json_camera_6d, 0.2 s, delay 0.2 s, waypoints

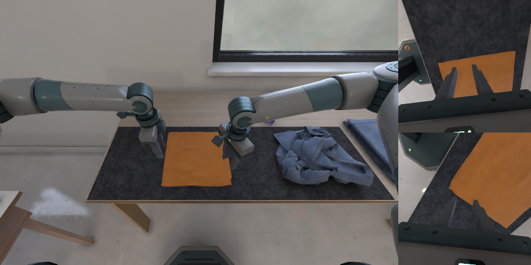R 120 114 655, 0 65 76, -47 -67 58, 44. L -154 73 665, 5 66 75, -1 -75 66, 40. Base. Head 0 49. Camera 660, 0 -66 -75
{"right": {"position": [0.120, 0.114, 0.655], "rotation": [-0.882, 0.358, -0.307, -0.472, -0.666, 0.578], "gripper": 0.044}, "left": {"position": [-0.154, 0.073, 0.665], "rotation": [-0.999, 0.039, 0.034, -0.007, -0.754, 0.657], "gripper": 0.040}, "base": [0.000, 0.000, 0.000], "head": [0.000, 0.851]}

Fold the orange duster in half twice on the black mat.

{"right": {"position": [0.121, 0.098, 0.670], "rotation": [-0.880, 0.359, -0.310, -0.474, -0.664, 0.578], "gripper": 0.033}, "left": {"position": [-0.154, 0.057, 0.678], "rotation": [-0.999, 0.039, 0.033, -0.007, -0.754, 0.657], "gripper": 0.033}, "base": [0.000, 0.000, 0.000], "head": [-0.001, 0.851]}
